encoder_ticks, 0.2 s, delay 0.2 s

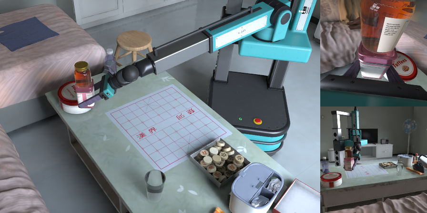R joints 53 80 263 -42 -34 52, 561 -830 149, 16 -81 -56, -98 -19 0, 74. Torso joints 350. Camera 1729 -315 1192, -75 -10 -66, -16 99 3
2645,2954,263,1572,1662,2645,74,350

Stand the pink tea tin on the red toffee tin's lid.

2710,2953,276,1573,1663,2640,64,351
